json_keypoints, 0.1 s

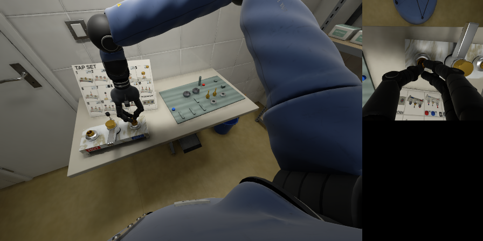R 597 93 126, -3 7 -100, -5 100 8, 0, tips 0 -8 176, 15 10 178, -15 7 176. Base. Camera 130 -25 590, 62 -18 -77, -28 -96 0
{"arm": {"points": [600.0, 84.0, 245.5, 597.1, 83.0, 125.1, 596.2, 103.0, 126.7], "thumb": [0.0, -7.9, 176.0], "index": [15.2, 10.5, 177.6], "middle": [-15.2, 6.5, 176.2]}, "base": [0.0, 0.0, 0.000]}

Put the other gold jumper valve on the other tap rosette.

{"arm": {"points": [600.1, 84.1, 245.5, 597.3, 83.0, 125.2, 596.3, 103.1, 126.7], "thumb": [0.0, -3.6, 174.4], "index": [15.2, 3.4, 174.8], "middle": [-15.2, 5.4, 175.8]}}
